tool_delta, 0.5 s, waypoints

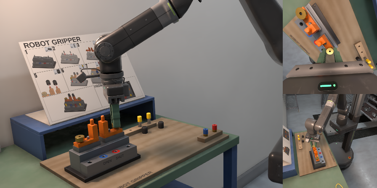R -97 323 957, 0 100 0, -23 0 97, 24. Base. Camera 1308, -2 25 97, 100 6 0

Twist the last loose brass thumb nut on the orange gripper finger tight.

R500500500500500486515 B500500500
